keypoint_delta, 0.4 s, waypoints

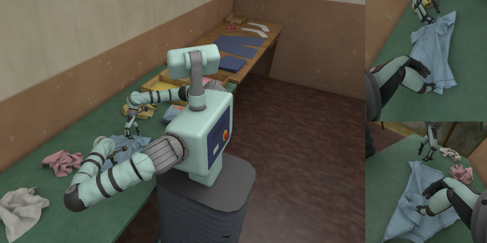R -246 947 1122, 33 93 -17, -67 10 -74, 29, tips 13 18 104, 17 60 105, 3 60 105. L -306 956 903, 24 96 -15, 41 -24 -88, 25, tips 13 -21 104, 18 -58 105, 4 -58 105. Base. Camera 1016, 1 60 80, 100 -2 0

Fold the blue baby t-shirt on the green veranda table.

R575491453439521538431514532t500500500i500500500m500500500 L585493458427521527456499547t500500500i500500500m500500500 B500500500
